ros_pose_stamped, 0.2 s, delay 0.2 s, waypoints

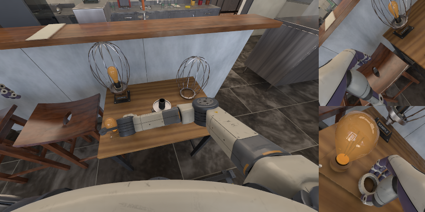R 431 167 22, 0 0 -100, 96 27 0, 51, tips 15 11 125, 21 78 126, 4 77 126, -13 72 121, -27 75 109. L 338 495 336, 0 0 -100, -100 0 0, 96, tips 15 12 123, 21 -106 124, 4 -106 125, -13 -107 122, -28 -104 102. Base. Head -1 51. Camera 126 -2 600, 63 -1 -78, -2 -100 0
right_pose: {position: {x: 0.4310, y: 0.1668, z: 0.0216}, orientation: {x: -0.605, y: -0.797, z: 0.002, w: 0.000}}
right_gripper: {position: 0.0510}
right_thumb: {thumb_x: 0.0152, thumb_y: 0.0114, thumb_z: 0.1250}
right_index: {index_x: 0.0210, index_y: 0.0775, index_z: 0.1256}
right_middle: {middle_x: 0.0041, middle_y: 0.0773, middle_z: 0.1260}
right_ring: {ring_x: -0.0127, ring_y: 0.0721, ring_z: 0.1215}
right_little: {little_x: -0.0272, little_y: 0.0746, little_z: 0.1091}
left_pose: {position: {x: 0.3375, y: 0.4945, z: 0.3365}, orientation: {x: -0.707, y: 0.707, z: 0.000, w: 0.000}}
left_gripper: {position: 0.0960}
left_thumb: {thumb_x: 0.0150, thumb_y: 0.0120, thumb_z: 0.1231}
left_index: {index_x: 0.0211, index_y: -0.1056, index_z: 0.1242}
left_middle: {middle_x: 0.0040, middle_y: -0.1062, middle_z: 0.1253}
left_ring: {ring_x: -0.0126, ring_y: -0.1069, ring_z: 0.1215}
left_little: {little_x: -0.0282, little_y: -0.1044, little_z: 0.1022}
base: {forward: 0.0000, left: 0.0000, turn_left: 0.000}
head: {pan: -0.022, tilt: 0.891}

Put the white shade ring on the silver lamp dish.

right_pose: {position: {x: 0.4310, y: 0.1668, z: 0.0296}, orientation: {x: -0.604, y: -0.797, z: 0.003, w: -0.002}}
right_gripper: {position: 0.0335}
right_thumb: {thumb_x: 0.0164, thumb_y: 0.0356, thumb_z: 0.1207}
right_index: {index_x: 0.0202, index_y: 0.0645, index_z: 0.1236}
right_middle: {middle_x: 0.0041, middle_y: 0.0686, middle_z: 0.1238}
right_ring: {ring_x: -0.0127, ring_y: 0.0705, ring_z: 0.1215}
right_little: {little_x: -0.0272, little_y: 0.0729, little_z: 0.1090}
left_pose: {position: {x: 0.3376, y: 0.4945, z: 0.3365}, orientation: {x: -0.707, y: 0.707, z: 0.000, w: 0.000}}
base: {forward: 0.0000, left: -0.0002, turn_left: 0.001}
head: {pan: -0.018, tilt: 0.890}
